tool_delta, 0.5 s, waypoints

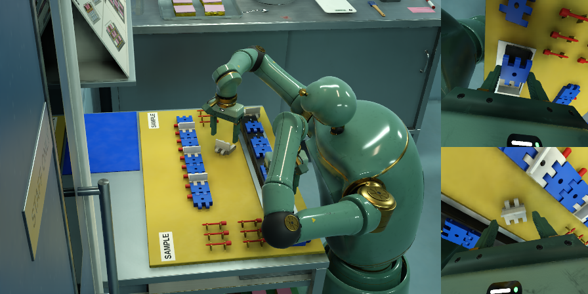R 50 1010 1583, 0 100 -1, -85 1 53, 72. L 211 988 1270, 0 100 1, -99 0 -15, 54. Base. Camera 1083, 2 56 83, 100 -4 0

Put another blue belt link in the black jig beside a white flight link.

R500500500500500500501 L500500502500500500487 B500501500
